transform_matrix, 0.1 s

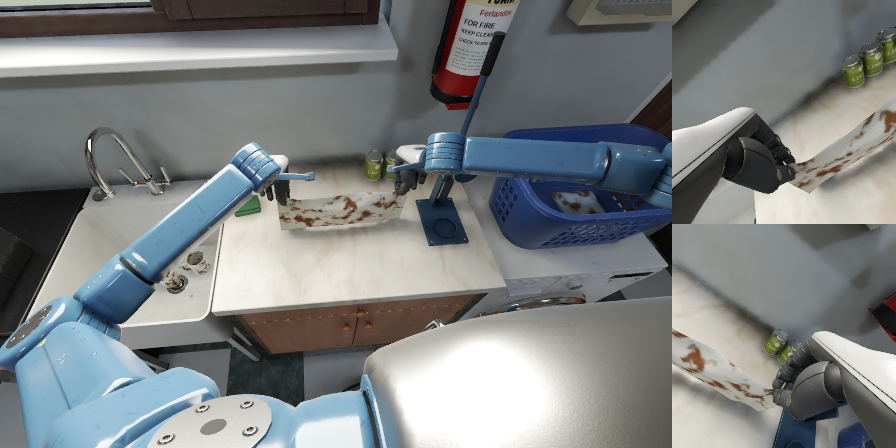R 722 -76 1089, 0 1 -100, 100 0 0, 0, tips 21 55 176, 32 74 178, 7 73 178, -18 70 173, -39 73 155. L 719 291 1084, -1 0 -100, -100 0 1, 0, tips 21 -54 177, 31 -73 179, 6 -73 178, -18 -70 173, -39 -73 155. Camera 122 185 1791, 56 -5 -82, -9 -100 0
right matrix: -0.004 1.000 -0.004 0.722 1.000 0.004 0.008 -0.076 0.008 -0.004 -1.000 1.089; gripper: 0.000; thumb: 0.021 0.055 0.176; index: 0.032 0.074 0.178; middle: 0.007 0.073 0.178; ring: -0.018 0.070 0.173; little: -0.039 0.073 0.155
left matrix: -0.003 -1.000 -0.007 0.719 -1.000 0.003 -0.002 0.291 0.002 0.007 -1.000 1.084; gripper: 0.000; thumb: 0.021 -0.054 0.177; index: 0.031 -0.073 0.179; middle: 0.006 -0.073 0.178; ring: -0.018 -0.070 0.173; little: -0.039 -0.073 0.155

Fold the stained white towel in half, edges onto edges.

right matrix: -0.004 1.000 -0.004 0.722 1.000 0.004 0.007 -0.076 0.007 -0.004 -1.000 1.089; thumb: 0.026 0.092 0.159; index: 0.028 0.055 0.169; middle: 0.006 0.062 0.173
left matrix: -0.004 -1.000 -0.007 0.719 -1.000 0.004 -0.002 0.291 0.002 0.007 -1.000 1.084; thumb: 0.026 -0.095 0.159; index: 0.027 -0.048 0.169; middle: 0.007 -0.061 0.173
